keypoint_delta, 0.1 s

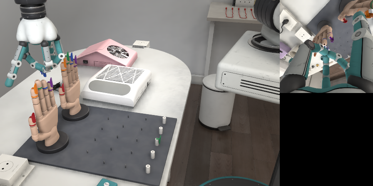R -268 340 721, 0 100 -2, 95 -1 -31, 0, tips 0 -7 132, 94 -31 143, 6 6 133, -5 5 133, -101 -32 140. Camera 598, 0 50 87, 100 1 0

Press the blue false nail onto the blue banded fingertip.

R500502500500500500500500500t500503497i500500500m496497495r503497497l499500500
